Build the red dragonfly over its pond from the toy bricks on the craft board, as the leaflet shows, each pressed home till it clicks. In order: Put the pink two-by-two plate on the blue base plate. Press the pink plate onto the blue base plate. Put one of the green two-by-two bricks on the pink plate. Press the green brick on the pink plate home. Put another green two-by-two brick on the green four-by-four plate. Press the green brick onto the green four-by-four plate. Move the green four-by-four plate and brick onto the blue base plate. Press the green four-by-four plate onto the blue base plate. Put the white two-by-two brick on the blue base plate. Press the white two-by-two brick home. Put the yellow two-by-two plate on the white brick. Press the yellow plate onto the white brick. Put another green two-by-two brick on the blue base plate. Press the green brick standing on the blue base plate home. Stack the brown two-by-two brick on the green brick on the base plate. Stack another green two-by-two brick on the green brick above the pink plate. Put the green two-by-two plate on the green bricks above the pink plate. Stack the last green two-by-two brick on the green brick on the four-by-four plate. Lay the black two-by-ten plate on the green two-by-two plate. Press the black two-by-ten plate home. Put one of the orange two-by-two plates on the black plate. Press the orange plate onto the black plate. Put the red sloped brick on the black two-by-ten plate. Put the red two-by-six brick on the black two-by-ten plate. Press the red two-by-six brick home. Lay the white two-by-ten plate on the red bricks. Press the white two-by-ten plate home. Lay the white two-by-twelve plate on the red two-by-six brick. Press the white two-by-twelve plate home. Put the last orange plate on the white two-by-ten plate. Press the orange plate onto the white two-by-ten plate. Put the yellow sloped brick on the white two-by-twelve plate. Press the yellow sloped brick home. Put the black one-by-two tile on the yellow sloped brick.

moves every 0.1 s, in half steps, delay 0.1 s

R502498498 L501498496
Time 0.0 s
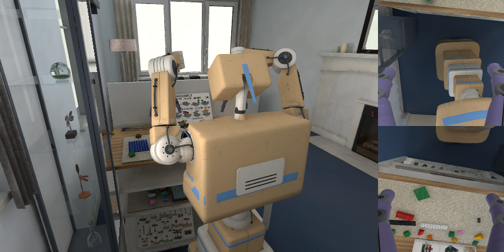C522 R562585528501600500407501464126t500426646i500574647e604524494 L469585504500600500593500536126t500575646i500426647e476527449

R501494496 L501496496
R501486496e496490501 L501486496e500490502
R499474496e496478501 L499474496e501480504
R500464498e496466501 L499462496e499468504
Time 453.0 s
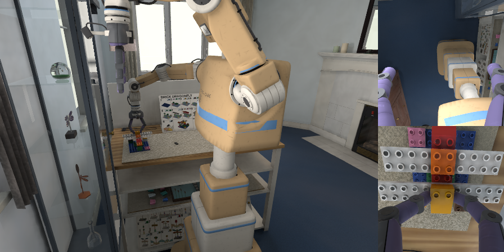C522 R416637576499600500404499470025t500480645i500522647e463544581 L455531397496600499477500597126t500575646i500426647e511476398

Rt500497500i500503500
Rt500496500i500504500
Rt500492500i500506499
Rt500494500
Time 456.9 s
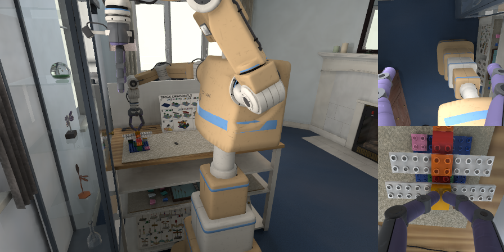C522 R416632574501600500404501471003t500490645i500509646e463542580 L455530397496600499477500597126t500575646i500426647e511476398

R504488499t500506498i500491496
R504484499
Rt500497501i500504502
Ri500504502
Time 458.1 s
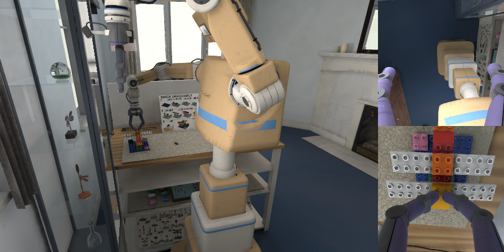C522 R416632574502600500404502470003t500489646i500509646e463542581 L455530397496600499477501597126t500575646i500426647e511476397

R504512499500498500500
hold
R504510499t500501500i500502502
R504500499
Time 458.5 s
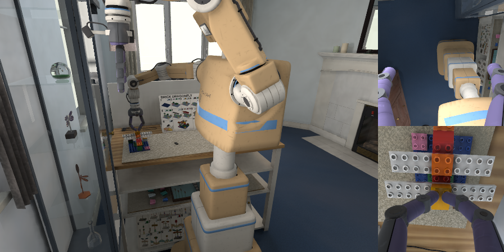C522 R416632574501600500405501470003t500489646i500509645e463542580 L455530397496600499477500597126t500575646i500426647e511476398

R504490499
R504484499i500502502
R505482497
R505486497
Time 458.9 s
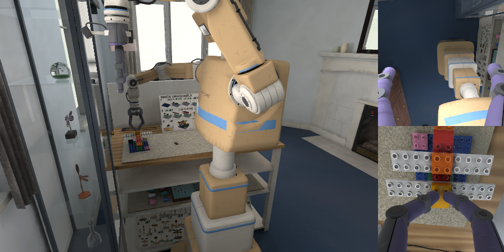C522 R416631575502600500405501470004t500490646i500510647e463542581 L455531397496600498477501597126t500575646i500426647e511476398

Ri500499500
Ri500499499
hold
hold
R504502497
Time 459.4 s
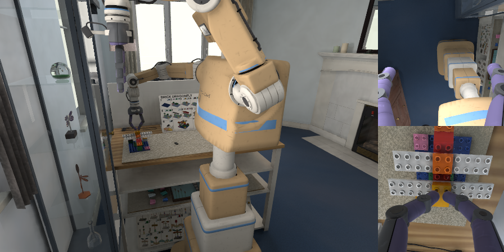C522 R416630574501600500405501470003t500490646i500510647e463541581 L455530397496600499477501597126t500575646i500426647e511476397

R504510497500502502500
R504512499
R504512499e492504493
R504512499e492502491
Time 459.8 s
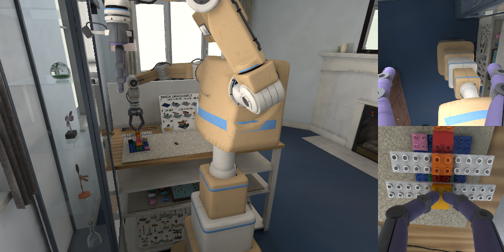C522 R416632574501600500404501470003t500490646i500509646e464542581 L455530397496600499477501597126t500575646i500426647e511476397

R504516499
R504518499
R504514501i500501502
R504504501
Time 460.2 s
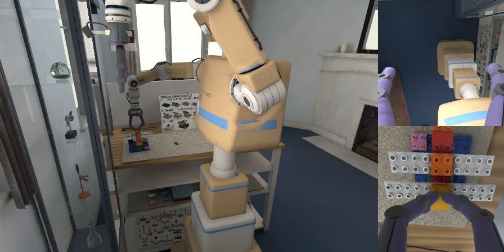C522 R416632574500600500404500471004t500489646i500509645e463542580 L456530397496600499477500597126t500575646i500426647e511476397

R504494501
R504488499t500502499i500502502
R504484499t500502499i500502502
Rt500501500
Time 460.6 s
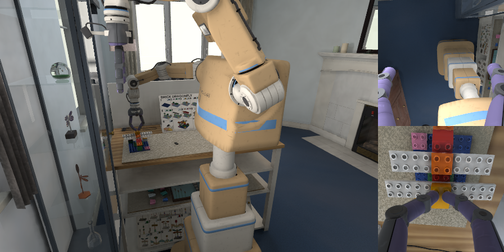C522 R416631575501600500404501470004t500490646i500510647e463541581 L455531397496600498477501597126t500575646i500426647e511476397

Rt500499500i500500499
Ri500499499
hold
hold
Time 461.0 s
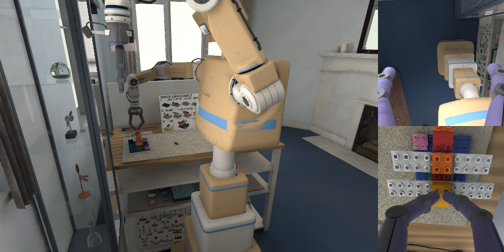C522 R416630574501600500404501470004t500490646i500510647e464541581 L455530397496600499477500597126t500575646i500426647e511475397

R504500499
R504506499
R502510500
R502512500
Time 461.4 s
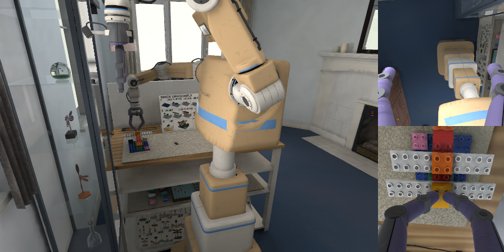C522 R416632575501600500404501470004t500489646i500510647e464541581 L455530397496600499477501597126t500575646i500426647e511475397

R504514499
R506518499
R506518499t500502500
R506516499t500503500i500502502
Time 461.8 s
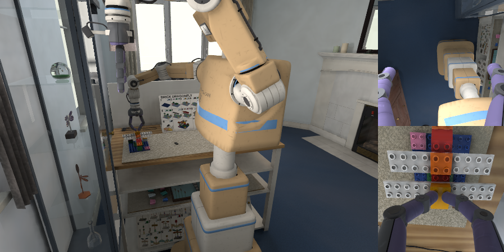C522 R416632575500600500404500471004t500488646i500509645e463542581 L456530397496600499477500597126t500575646i500426647e511475397

R504504499
R504492499500500498500
R504486499
R504482497t500503500i500503502
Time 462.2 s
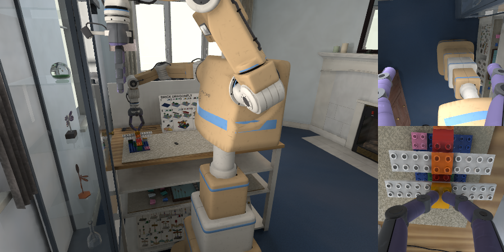C522 R416632575501600500404501470003t500490646i500510646e463542580 L455531397496600498477501597126t500575646i500426647e511476397

Rt500501500i500501500
Rt500499500i500499500
R504496499i500499499
hold
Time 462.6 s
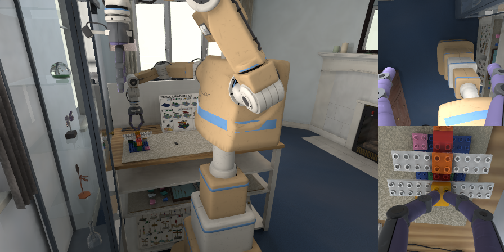C522 R416630575501600500404501471003t500491646i500510647e463541581 L455530397496600499477500597126t500575646i500426647e511475397

hold
R504502499500498500500
R504506499
R504508499
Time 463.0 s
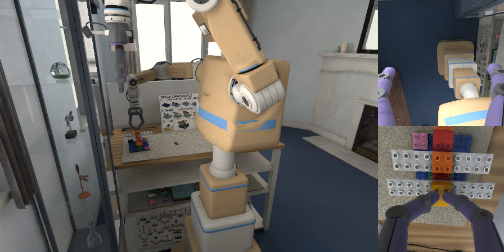C522 R416631575501600500405501470003t500490646i500510646e463541581 L455530397496600499477501597126t500575646i500426647e511475397

R504508497
R504508497
R504512499
R506516499
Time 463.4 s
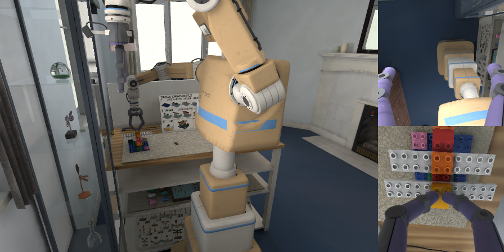C522 R416632575501600500405501470004t500489646i500509645e463542580 L455530397496600499477500597126t500575646i500426647e511475397

R506520499i500501502
hold
R504516499t500501500
R504504499i500502503
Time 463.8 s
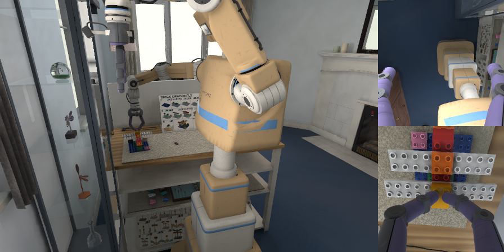C522 R416632575501600500405501470003t500489646i500509645e463542580 L455530397496600499477500597126t500575646i500426647e511476397

R506492499t500502500
R506486499i500503503
R506484499
Ri500501500
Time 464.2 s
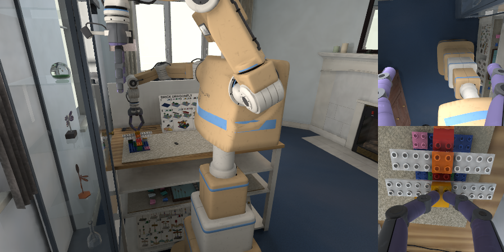C522 R416631575501600500405501470004t500490646i500511648e463542581 L455531397496600498477501597126t500575646i500426647e511476397

Rt500499500i500499499
hold
Ri500499499
R502494498
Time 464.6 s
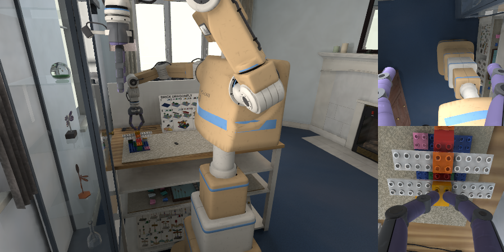C522 R416630575501600500405501470004t500490646i500510647e463541581 L455530397496600499477500597126t500575646i500426647e511475397

R504486497
R504478497
R504482499
hold
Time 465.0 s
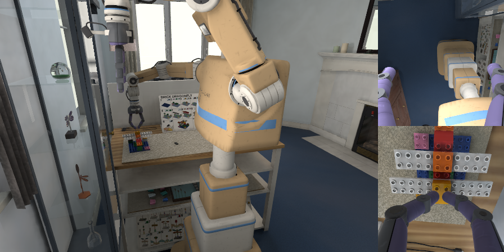C522 R416628575501600500405501470003t500489646i500509647e464540581 L455530397496600499477501597126t500575646i500426647e511475397

hold
hold
Rt500497501i500504501
Rt500482506i500519505
Rt500462506i500541505
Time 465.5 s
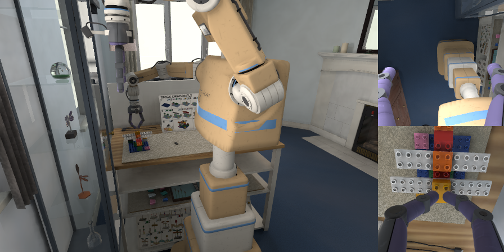C522 R416628575501600500405501470007t500487647i500511647e464540581 L455530397496600499477501597126t500575646i500426647e511475397

Rt500447500i500552500
Rt500456495i500547495
Rt500474494i500529494
Rt500489496
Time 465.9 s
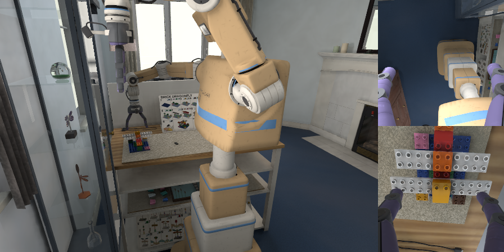C522 R416628575501600500405501470118t500432648i500566649e464540581 L455530397496600499477501597126t500575646i500426647e511475397

hold
hold
hold
R520490500502498500500t500512500i500488500
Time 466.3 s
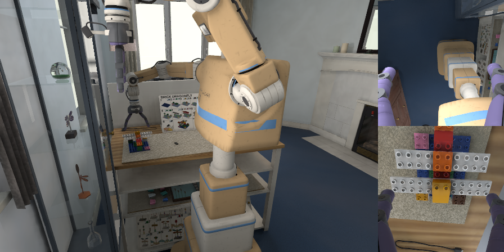C522 R416628575501600500405501470126t500425646i500574647e464540581 L455530397496600499477501597126t500575646i500426647e511475397

R541486502502496500500t500513500
R564496505500494500500t500512500i500489500
R581512508500492500500t500508500i500490500
R595522507500488500500t500506500i500489500
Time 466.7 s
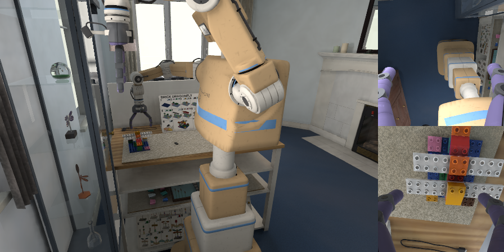C522 R425627576501600501406502467105t500439646i500561647e469540587 L455530397496600499477500597126t500575646i500426647e511475397

R604526507498488500500t500505500i500490500
R604526507498488500500t500505500i500490500
R604524509500488498500t500507500i500489496
R606524507500488498500t500508500i500489493
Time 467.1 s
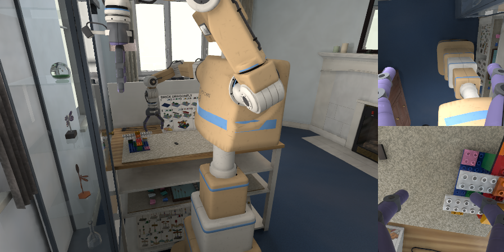C522 R446633578500600501409501458085t500446646i500548647e485541597 L455530397496600499477500597126t500575646i500426647e511475397

R603526505500488498500t500508499i500488486
R599532506500488500500t500508496i500489487
R591538508498488500500t500507493i500496493e556498513
R575546507498490500500t500508490i500497496e534504507 Le497502505
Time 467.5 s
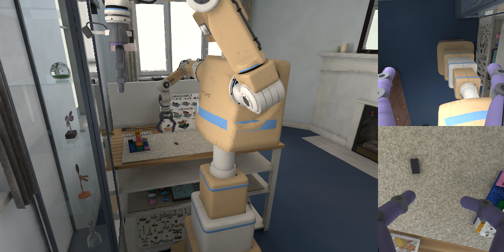C522 R466640579501600502413502451058t500457644i500532633e499540603 L455530397496600499477500597126t500575646i500426647e511476397

R552552504t500511488
R525546501500498500500t500510497i500494498
R510538500t500498502i500499500
R504520499t500498498
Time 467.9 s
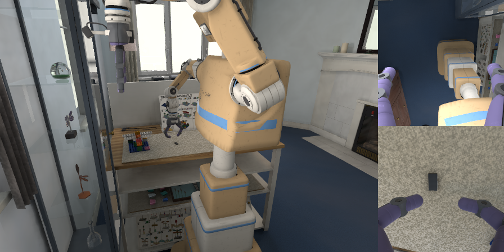C522 R475650580501600501415502447043t500469634i500529630e502541603 L455531397496600499477501597126t500575646i500426647e511476397

Rt500500494
R504498499t500504495i500501500
Rt500504500i500493497
Rt500500501i500501500
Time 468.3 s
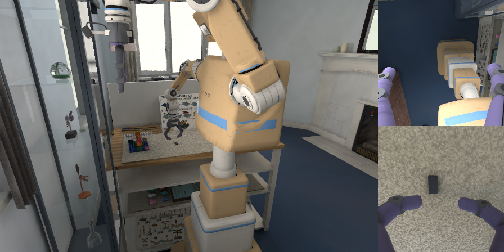C522 R475653581501600501415502447044t500469630i500529631e500542603 L455530397496600499477501597126t500575646i500426647e511476397

Rt500501500i500497499
Rt500500498i500504501
Rt500500499
R500496498
hold
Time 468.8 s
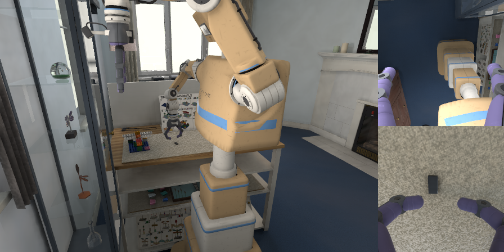C522 R475653580501600501415502447043t500470630i500529630e500542603 L455530397496600499477501597126t500575646i500426647e511476397

hold
hold
B498500500
B493500500
B490500500
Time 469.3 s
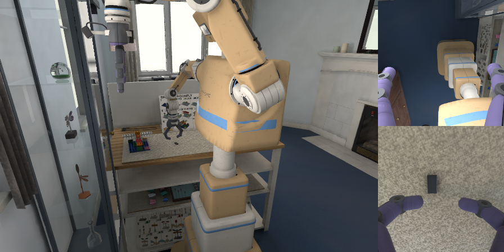C522 R475652580501600501415502447044t500469630i500530630e500542603 L455531397496600499477501597126t500575646i500426647e511476397

B493500500
hold
hold
hold
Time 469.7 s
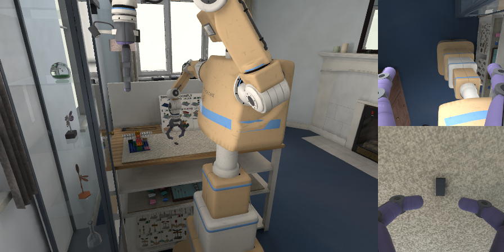C522 R478652581501600501415501448044t500469630i500530630e503542603 L459530398496600498477500597126t500575646i500426647e514476398

hold
hold
hold
hold
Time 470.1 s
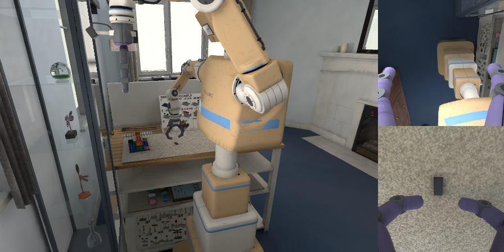C522 R478652581501600501415502447044t500469630i500530630e503542603 L458530398496600499477501597126t500575646i500426647e514476398

hold
R504512497500498500500t500507500i500495501
R508528498
R508536498498498500500i500495500
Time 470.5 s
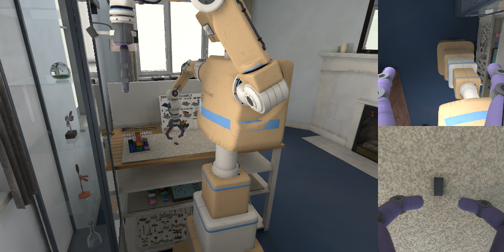C522 R478654581501600501415502447042t500471630i500529631e502542603 L458531398496600499477500597126t500575646i500426647e514476398

R506536499t500503500i500495500
R504530497500498502500
R504522497t500497500i500499500
R502510498t500500499i500496498
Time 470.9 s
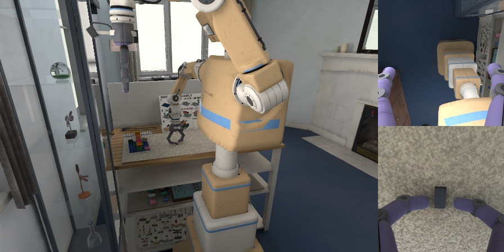C522 R479661581501600501416501446029t500477630i500523631e497545601 L458530398496600499477501597126t500575646i500426647e514476398

Rt500501500i500499500
Rt500501500i500497500
Rt500503499i500495498
R502500500t500503499
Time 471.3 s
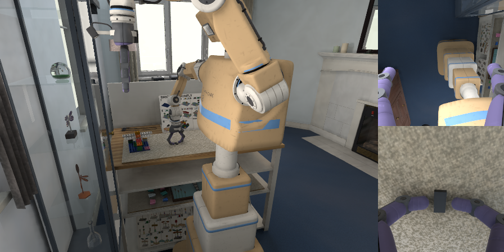C522 R479663581501600501416501446027t500477629i500521630e495546601 L458530398496600499477500597126t500575646i500426647e514476398

Ri500496499
Rt500504502i500498502
Rt500509502i500498503
Rt500503502i500497502
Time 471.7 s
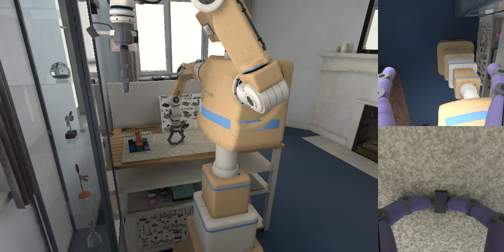C522 R479663581501600501416501446019t500480629i500516629e495546601 L458530398496600499477501597126t500575646i500426647e514476398

Rt500503501i500496501
Rt500503500 L504498499
hold
Rt500499500i500499500
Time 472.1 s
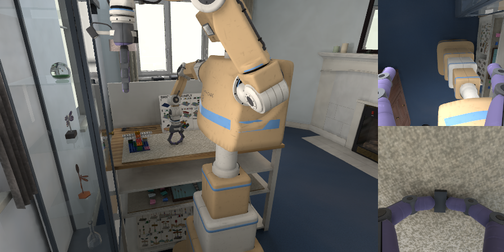C522 R478663581501600501416501446013t500485630i500514630e495546601 L458530397496600499477500597126t500575646i500426647e514476398

Rt500500499i500496498
Rt500501499i500494498
R502496500i500495498
R504494499t500503500
R504490501t500503499
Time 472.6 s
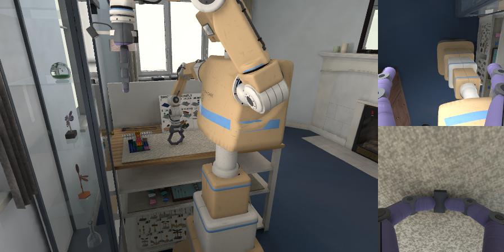C522 R478663581501600501416501446011t500484629i500512630e495546601 L458530398496600499477501597126t500575646i500426647e514476398

R504480499
R502466498t500503499i500495499
R497446496
R491432496500498500500i500495498
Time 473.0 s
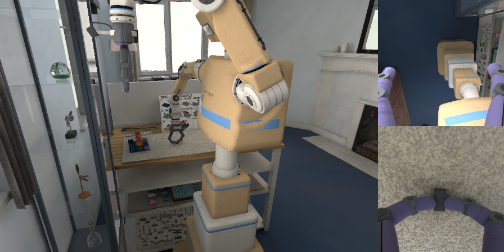C522 R478659581500600501416501446010t500485629i500512630e498544602 L458530398496600499477501597126t500575646i500426647e514476398

R477432497500486500500t500504498i500494497
R464440495500470498500
R452452494500462498500t500504499i500495498
R443464493500460498500t500503499
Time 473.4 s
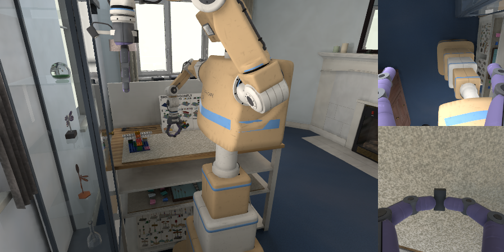C522 R474647581500600501422500437010t500485630i500511630e504540604 L458530398496600499477501597126t500575646i500426647e514476398

R439470492500460500500
R439476492500462500500i500496498
R437478493502460500500
R435478493502460500500t500502499i500497499
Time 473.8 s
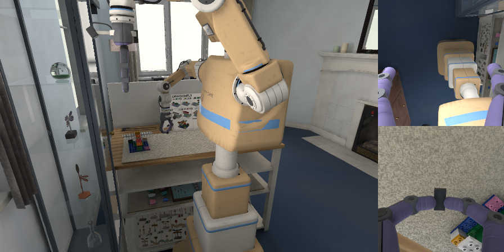C522 R461641580501600500443500418010t500485630i500512631e498541602 L458530398496600499477501597126t500575646i500426647e514476398

R435478493500460500500
R439480492500462500500
R437480493500460502500t500501499i500498498
R439480492502460502500
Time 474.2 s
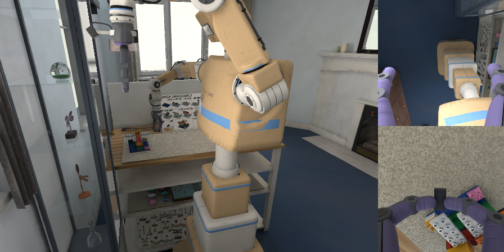C522 R447637579501600500468500405010t500485630i500512631e488542598 L458530398496600499477501597126t500575646i500426647e514475398

R437478491502462502500i500498499
R437478491502462500500
R437478493500460500500t500503499i500497499
R440478494500460502500e445490460
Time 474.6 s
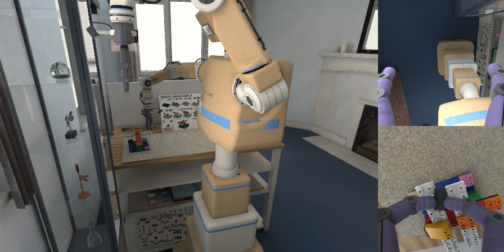C522 R433633578501600501496501400010t500485630i500512631e478542592 L458530398496600498477501597126t500575646i500426647e514475398

R440482494502462502500i500496498
R439488492502464502500t500502499
R454504493502474502500i500497498
R473518496500486502500
